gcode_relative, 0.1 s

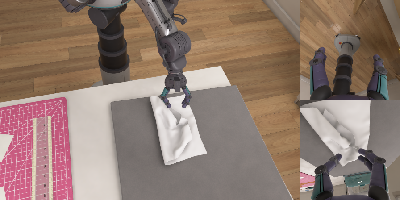R 456 -290 932, 28 -23 -93, 81 58 10, 30, tips 0 -21 96, 8 21 97, -8 20 97. L 275 -24 902, 0 0 -100, 0 -100 0, 83, tips 0 50 96, 8 -49 97, -8 -49 97. Camera 583 -679 1510, -28 51 -82, 85 52 3

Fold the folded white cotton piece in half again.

T1 G91 G1 X-2.0 Y3.2 Z0.2 A0.2 B-1.4 C-2.5 S30.2
